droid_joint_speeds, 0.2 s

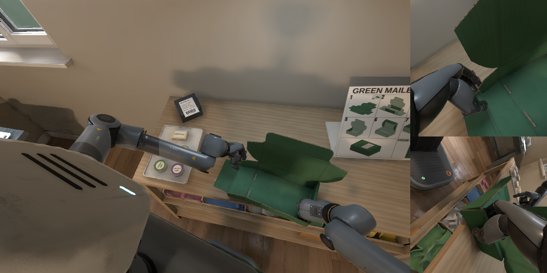R joints 23 81 -72 120 54 -20 -56, 420 -257 816, 48 -14 -87, -16 96 -24, 3, tips 21 42 122, 25 64 123, 6 59 124, -14 43 57. L joints 48 51 -89 107 25 -46 97, 490 50 834, -21 -26 -94, -98 5 20, 34, tips 17 -21 123, 26 -73 125, 6 -72 125, -13 -40 67. Torso joints 752. Base. Camera 112 -113 1649, 45 36 -82, 44 -89 -15

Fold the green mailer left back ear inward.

[-0.02, 0.01, 0.01, 0.02, -0.05, -0.02, 0.03, 1.00, 0.000, 0.000, 0.000, 0.000, 0.000, 0.000, 0.000, 0.000, 0.000, 0.000, 0.000, 0.000, -0.30, 0.12, 0.07, 0.36, -0.39, -0.39, 0.50, 0.64, 0.000, 0.000, 0.000, 0.000, 0.000, 0.000, 0.000, 0.000, 0.000, 0.000, 0.000, 0.000, 0.001, 0.000, 0.000, 0.00]
